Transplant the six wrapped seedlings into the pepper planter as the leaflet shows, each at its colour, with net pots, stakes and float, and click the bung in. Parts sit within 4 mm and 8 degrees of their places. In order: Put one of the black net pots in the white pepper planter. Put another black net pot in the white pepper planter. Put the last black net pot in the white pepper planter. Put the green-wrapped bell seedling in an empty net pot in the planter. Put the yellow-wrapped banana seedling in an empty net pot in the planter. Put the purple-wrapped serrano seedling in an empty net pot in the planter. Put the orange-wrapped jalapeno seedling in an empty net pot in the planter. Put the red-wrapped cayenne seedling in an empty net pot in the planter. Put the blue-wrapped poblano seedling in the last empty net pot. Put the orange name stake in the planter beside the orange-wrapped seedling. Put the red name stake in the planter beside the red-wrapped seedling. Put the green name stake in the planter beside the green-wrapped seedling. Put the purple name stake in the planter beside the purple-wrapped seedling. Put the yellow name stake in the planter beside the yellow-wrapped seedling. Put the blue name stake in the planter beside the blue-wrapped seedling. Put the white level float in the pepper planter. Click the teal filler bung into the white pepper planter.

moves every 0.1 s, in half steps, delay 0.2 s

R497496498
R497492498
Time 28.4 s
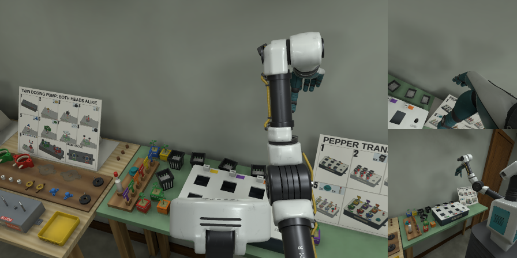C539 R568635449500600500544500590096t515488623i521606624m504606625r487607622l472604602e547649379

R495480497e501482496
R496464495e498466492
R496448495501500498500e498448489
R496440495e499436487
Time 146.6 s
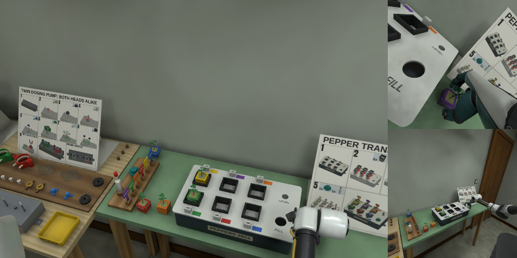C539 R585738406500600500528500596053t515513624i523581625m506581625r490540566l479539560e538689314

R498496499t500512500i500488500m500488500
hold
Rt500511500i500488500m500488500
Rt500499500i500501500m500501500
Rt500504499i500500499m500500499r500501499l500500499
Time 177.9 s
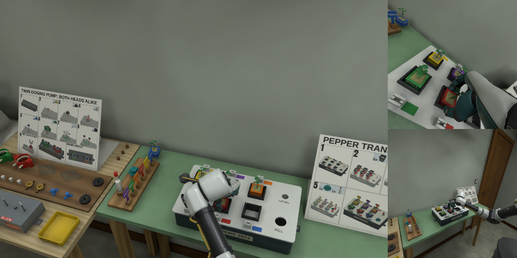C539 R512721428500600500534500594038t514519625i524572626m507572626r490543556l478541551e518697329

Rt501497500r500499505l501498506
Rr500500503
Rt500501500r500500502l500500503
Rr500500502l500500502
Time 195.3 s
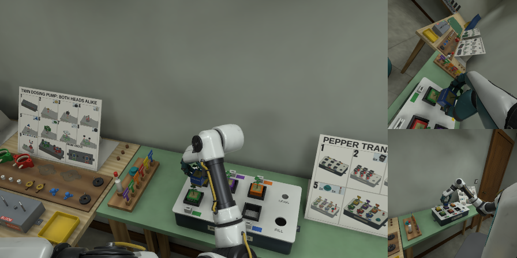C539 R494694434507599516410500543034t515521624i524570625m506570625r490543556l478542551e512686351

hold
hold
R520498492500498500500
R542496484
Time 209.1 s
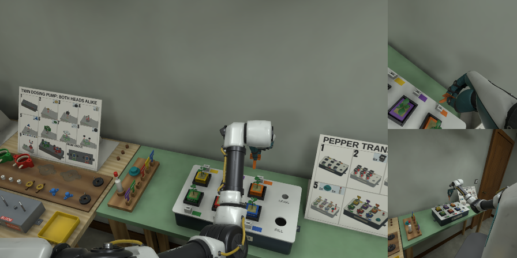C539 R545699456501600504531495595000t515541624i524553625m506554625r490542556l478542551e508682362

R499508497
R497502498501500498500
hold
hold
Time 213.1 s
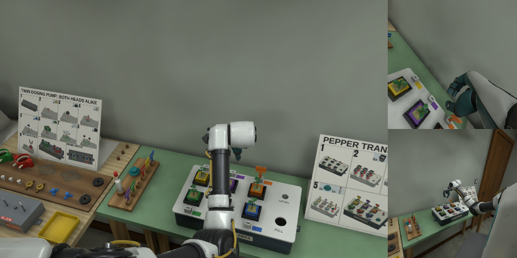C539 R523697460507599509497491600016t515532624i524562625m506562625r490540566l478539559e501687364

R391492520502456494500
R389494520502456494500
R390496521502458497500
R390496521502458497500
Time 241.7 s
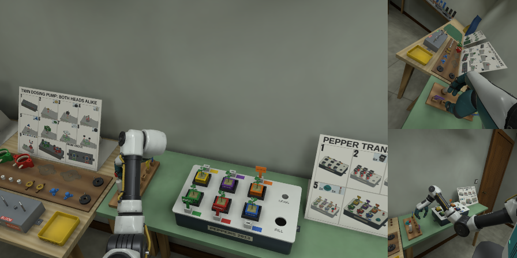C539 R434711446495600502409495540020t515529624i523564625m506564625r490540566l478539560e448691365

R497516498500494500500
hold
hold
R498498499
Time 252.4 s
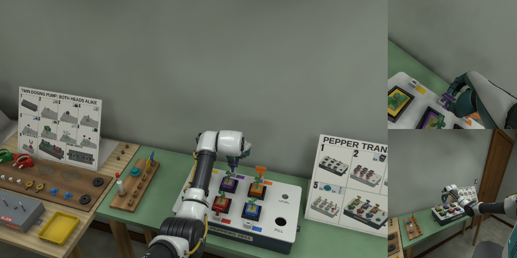C539 R525711462501600504531496595017t515531624i523562625m506563626r490541563l478539557e484679366

R454458494502480501500r500499501
R426474489500470500500r500499501
R407482489500464500500
R401488490500462500500
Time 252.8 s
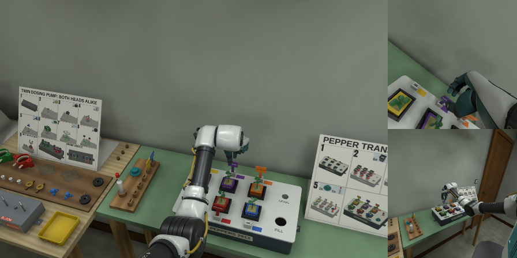C539 R520704462501600505524495597017t515531624i524562625m506562626r490540566l479538559e483680366

R400492489500460500500
R400496489500460500500t500499500i500502500m500502499
R400496489499460502500
R401496490499460502500
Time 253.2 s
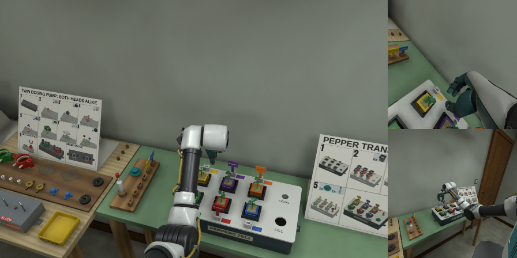C539 R502703460500600505499495600017t515531624i524562625m506563626r490540566l479538559e478685364

R401494490500460500500
R401496490500460500500
R401498490499460502500
R402500488499460502500
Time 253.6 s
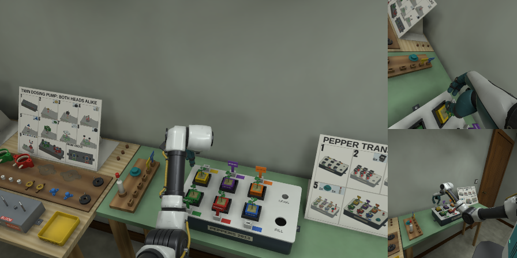C539 R483703459499600505472495596019t515530624i524564625m506564625r490540566l479538559e470688365

R402500488500462500500
R407502489500464500500
R417504491500468500500
R435506493500472500500
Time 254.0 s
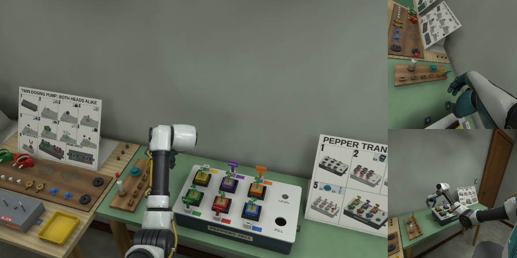C539 R464703457498600504448495586020t515530624i524564625m506564625r490540566l479538559e461689366

R453508495500480500500
R472506496499488502500
R486502496
hold
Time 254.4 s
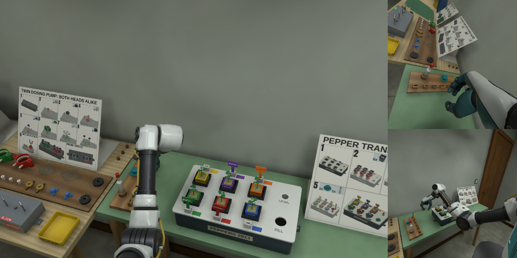C539 R453705456497600503435496576020t515530624i524564625m506564625r490540566l479538559e456689367

hold
hold
B502498501
B508490506
B518480513
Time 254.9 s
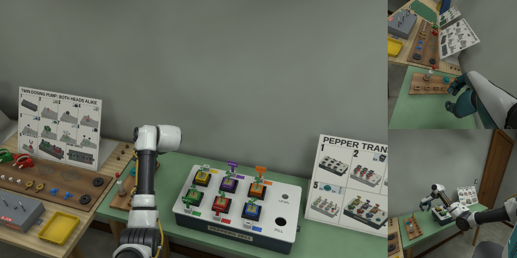C539 R452706456497600503434496575020t515530624i524564625m506564625r490540566l479538559e456689367

B527469519
R509504508500500500500 B535461523
B541455527
B544453530
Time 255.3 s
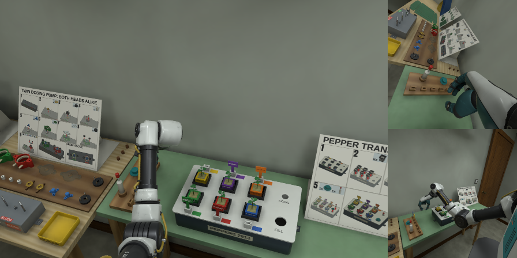C539 R453705462497600503432495573020t515530624i524564625m506564625r490540566l479538559e461689374

B543453529
B540456527
B535462524
B527471519
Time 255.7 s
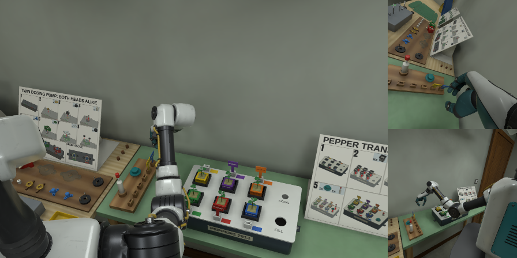C539 R462706487496600503425495567020t515530624i524564625m506564625r490540566l479538559e477689401

B519480513
B509490506
hold
hold
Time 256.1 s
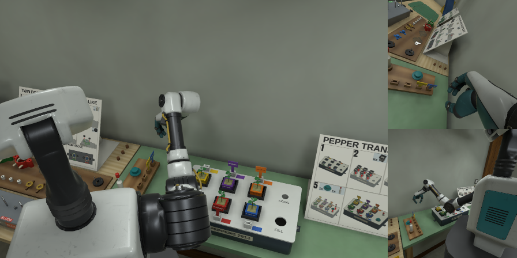C539 R464706499496600502422496563020t515530624i524564625m506564625r490540566l479538559e482689411

hold
hold
hold
hold
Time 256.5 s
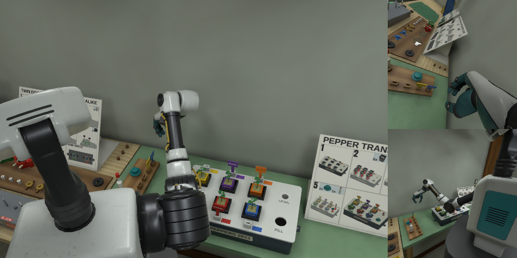C539 R463705498497600503422495563020t515530624i524564625m506564625r490540566l479538559e482689411

hold
hold
hold
hold
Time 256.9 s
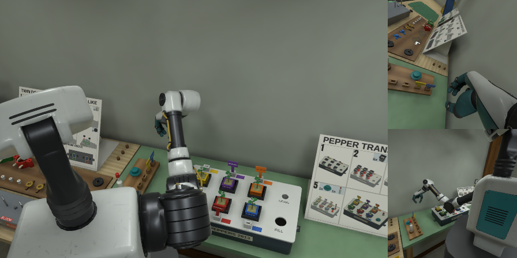C539 R464706499496600503422495563020t515530624i524564625m506564625r490540566l479538559e483689411

R486506488500492500500
R472514477500484500500
R455524463500474500500
R446528455500468500500
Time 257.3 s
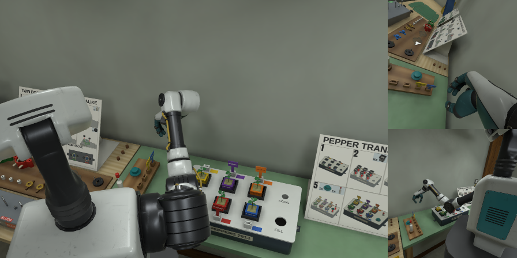C539 R462707498496600503421495561020t515530624i524564625m506564625r490540566l479538559e482690411

R444532454500466500500
R449528457500470500500
R459524464500476500500
R468516472500482500500
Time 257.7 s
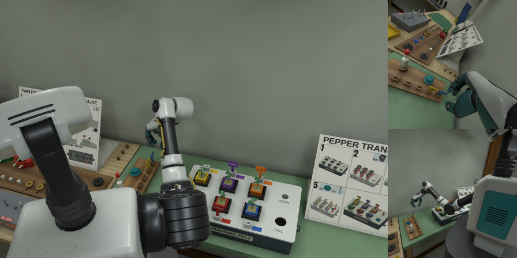C539 R453713490496600502410495543020t515530624i524564625m506564625r490540566l479538559e476693407

R480510482500488500500
R488504490500492500500
hold
hold
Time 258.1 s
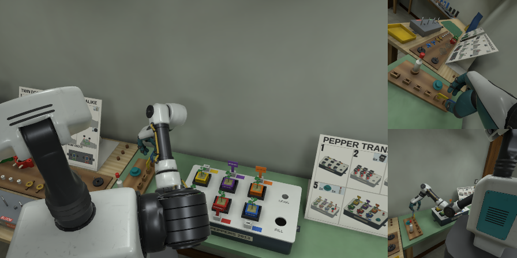C539 R447716485496600502406495533020t515530624i524564625m506564625r490540566l479538559e474694405

R497496498
hold
hold
hold
R492512502
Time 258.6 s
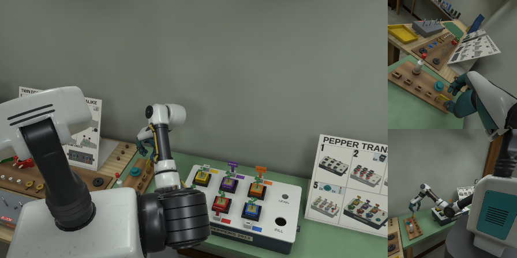C539 R447716485496600501405495532020t515530624i524564625m506564625r490540566l479538559e473694405

R485528505
R481542507500498500500
R484542506
R489534502
R494526498
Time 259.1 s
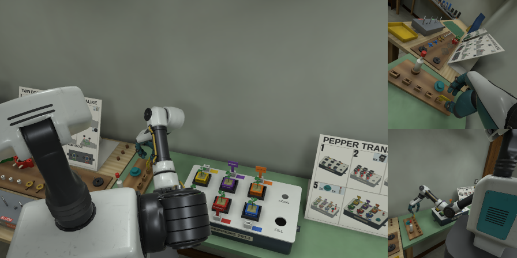C539 R445721486496600501405495532020t515530624i524564625m506564625r490540566l479538559e472694405

R498516496
R499510497
hold
hold
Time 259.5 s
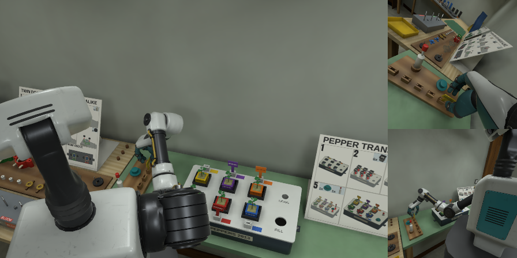C539 R444728487496600501405495531020t515530624i524564625m506564625r490540566l479538559e472695404

hold
Rt500505500i500496500m500496500
hold
Rt500505500i500495500m500496500
Rt500504500i500495500m500496500
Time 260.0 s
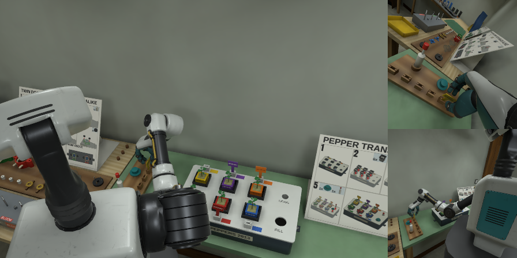C539 R444728487496600501405495531018t515531624i524563625m506564625r490540566l479538559e472695404

Rt500504500i500495500m500496500
Rt500504500i500495500m500496500
Rt500504500i500495500m500496500
Rt500505500i500495500m500496500
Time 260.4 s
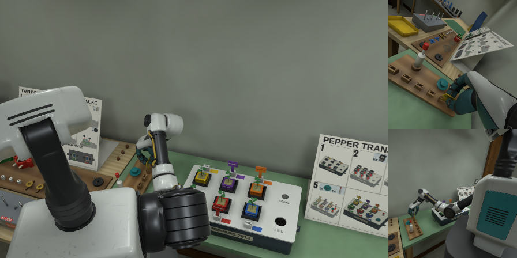C539 R444728487496600501405495531005t515537624i524556625m506557625r490540566l479538559e472695404

Rt500501500i500499500m500496500
Rt500503499i500498499m500500499
Rt501508497i499496498m500498498r500500499l500501500
Rt502514495i498493498m500496498r500500497l500501498
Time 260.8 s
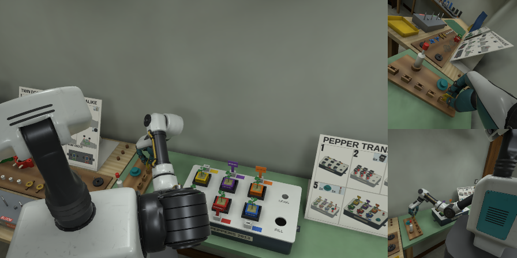C539 R444728487496600501405495531000t515539625i524554626m506554625r490540566l479538559e472695404

Rt502515494i498492497m499494497l501500497
R499494497i498491497r500500497l501501497
R499484497r500500497l501501498
R498470499r500500497l500500498
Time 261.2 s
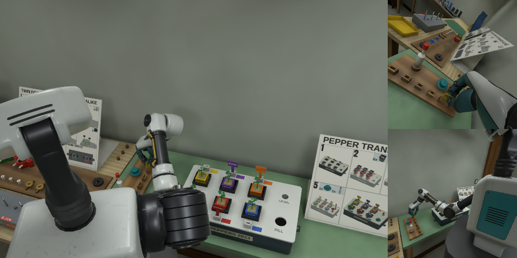C539 R444728487496600501405495531000t515541624i524553626m506554625r490540563l479539557e472695404

R498458499r500500497l500500498
R498450499500502500500
R501438496500510500500r500501497l500501498
R506426494500520500500
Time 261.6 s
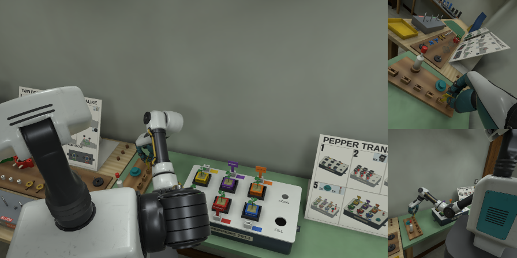C539 R444723487496600502405495531000t515540624i524552626m506554624r490540560l479540554e472694405

R515420491500532500500
R525420490500538500500t502514495r500501499l500501498
R537430488498542499500
R542444487498542499500
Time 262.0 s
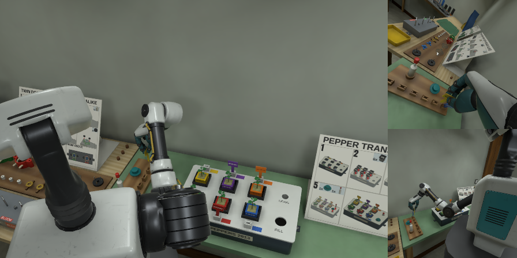C539 R445711486496600502409495542000t515541624i524552626m506554624r490541558l478541552e471694405

R549458484498542499500r500501499
R549466484500542500500
R551474484500542500500
R551478484500542500500
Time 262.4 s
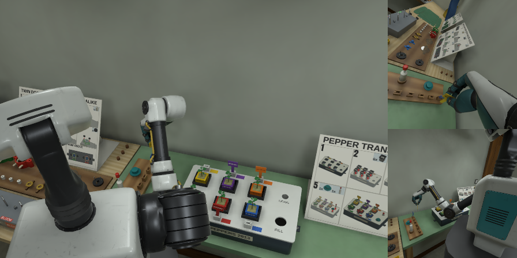C539 R455700484496600503427495568000t515540624i524552626m506554624r490542557l478542551e472696402

R553484482499542497500
R553488482499542497500
R551492484500542500500
R553494485500542500500
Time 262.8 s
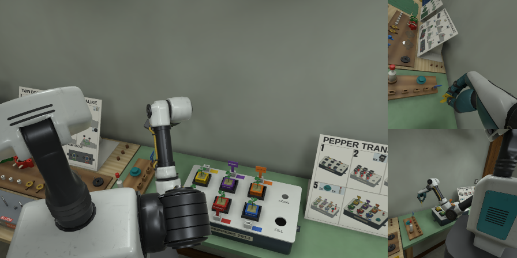C539 R465696481498600504449496586000t515540624i524552626m506554624r490542556l478542551e475699399

R554496483500542500500
R554498483499542497500
R554498483501542498500
R551500484500542500500
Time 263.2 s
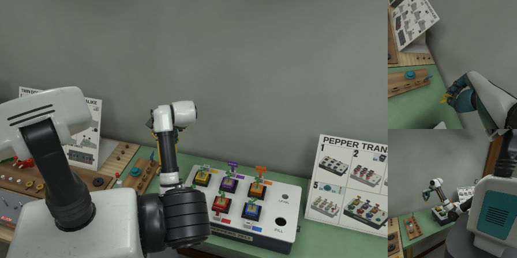C539 R476696478498600504475495597000t515540624i524552626m506554624r490542556l478542551e478702396

R551502484500542500500
R553504485498542499500
R554504483499542497500
R551506484499542497500
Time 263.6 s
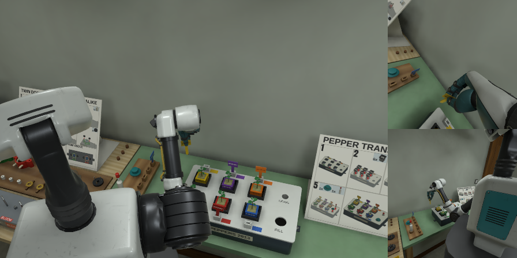C539 R486697476499600505503495600000t515540624i524552626m506554624r490542556l478542551e481705393

R546510485500538500500
R539514488500534500500
R528516490500526500500
R517518492499518497500
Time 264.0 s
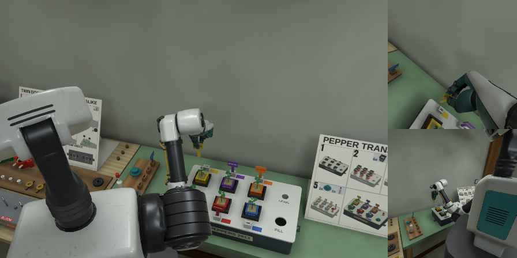C539 R496699473501600504529496596000t515540624i524552626m506554624r490542556l478542551e485706391

R508516496499510497500
R502512497i497492496m500495498r499501499
R497506498500502500500
R497500498
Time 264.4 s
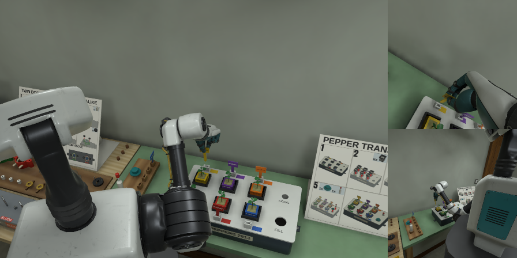C539 R500702472502600504540496592000t515540624i524552626m506554624r490542556l478542551e486708389

hold
hold
hold
hold
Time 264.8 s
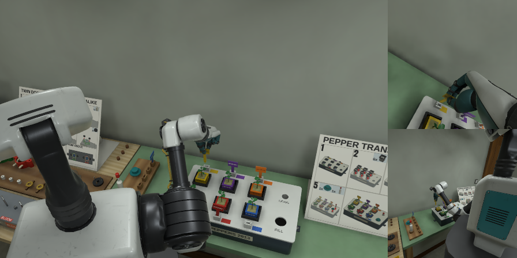C539 R500703472502600504540496591000t514541624i523552625m506554625r490543556l478542551e485708388

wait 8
R499498497
R501502496
R503506492502500501500
R504506491
R504506491
R502506494
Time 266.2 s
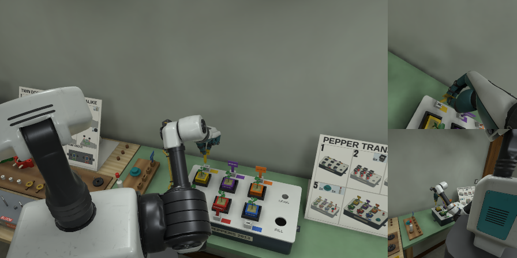C539 R500704471501600504540496591000t514541624i523552625m506554625r490543556l478542551e487709387

R499510497
R498510499
R498510499
R498510499
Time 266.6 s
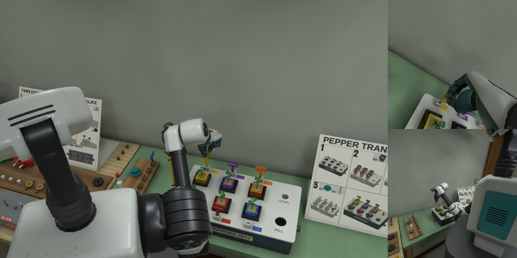C539 R501706471501600504540495591000t514541624i523552625m506554625r490543556l478542551e487709385

R498510499
R497510498
R498508496i499492497m500494497
R498508496t502511496i499493497
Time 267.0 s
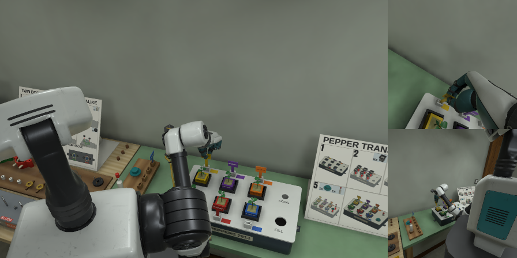C539 R501709471501600504540495591000t514541624i523552625m506554625r490543556l478542551e488710384

R498506499t501505499i499497499m500498499
R498504499t500499500i499501500m500501500
Rt500497500i500503500m499503500
Rt500496500i500505500m500505500
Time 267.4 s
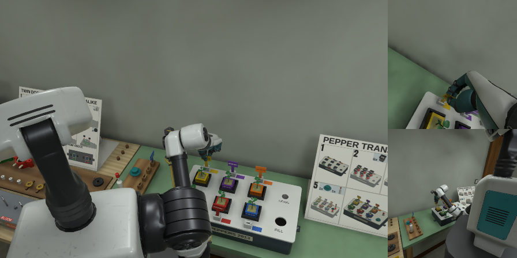C539 R501711471501600504541496591000t514540624i524553625m506555625r490543556l478542551e488711382

Rt500492500i500509500m500508500r500499504l500499503
Rt500494500i500507500m500505500
Rt501496500r500498507l501498506
R498488499l501499503
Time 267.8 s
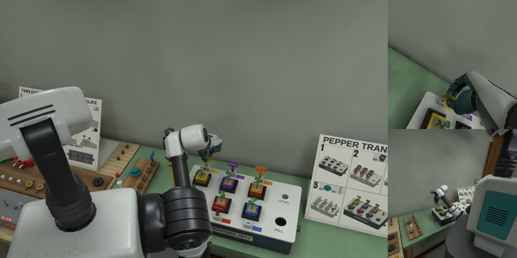C539 R501711471501600504540495591009t514535624i523558625m506560625r490542556l478541551e488711382

R498468499r500500503
R492452502500494500500r500500502l500500502
R481450507500482500500r500500502
R468460512500470500500t500498500i500502500m501502500
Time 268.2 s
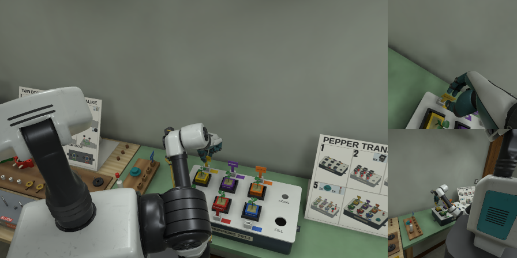C539 R501708471501600505540495591016t515532624i524562625m506562625r490541563l479540556e488710385

R460470517501464498500r500500502l500500502
R454478520501460498500
R454486520500460500500l501500501
R452488521500460500500
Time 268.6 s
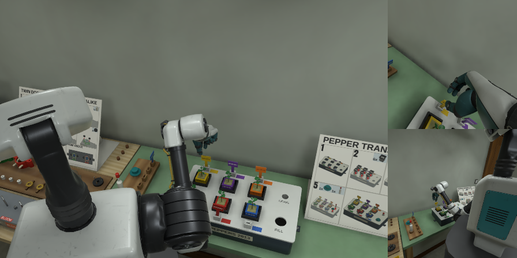C539 R495701474501600505522495597019t515530624i524564625m507564625r490541566l478539559e486707390

R452492521500460500500
R451494520502458501500
R451494520502458501500
R451494520500458500500
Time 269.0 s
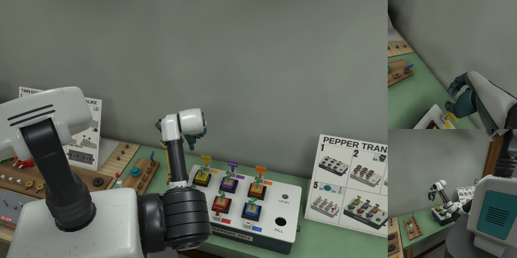C539 R487700478500600505495495600019t515530624i524564625m507564625r490541566l479539559e484705394

R452494521500460500500
R451496520499460502500
R454498520502460501500
R452498519502458501500
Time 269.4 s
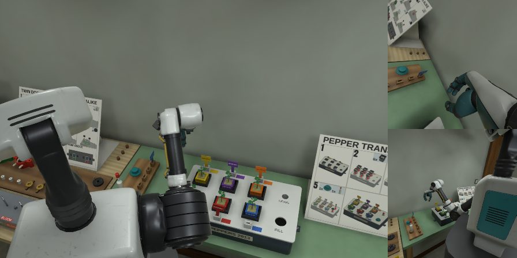C539 R478700482499600504468496595019t515530624i524564625m507564625r490541566l479539559e482701398

R454502520502458501500
R452502521500460500500
R452506521500460500500
R451508520500460500500
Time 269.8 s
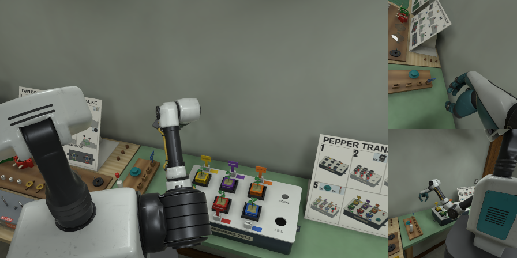C539 R469700487497600504443495582019t515530624i524564625m507564625r490541566l479539559e481697403

R452512519502458501500
R452518519502458501500
R456526519502458501500
R460532517500462500500
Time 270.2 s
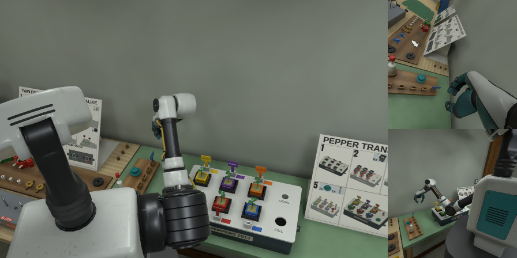C539 R461702491497600503426496567019t515530624i524564625m507564625r490541566l479539559e479694407

R468540512500466500500
R476540508500470500500
R485538505500478500500
R492530502502484501500
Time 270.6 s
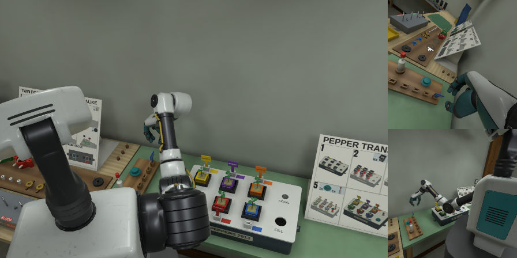C539 R453709494496600502411496545019t515530624i524564625m507564625r490541566l479539559e477689411

R496520499502490501500
R498510499
hold
hold
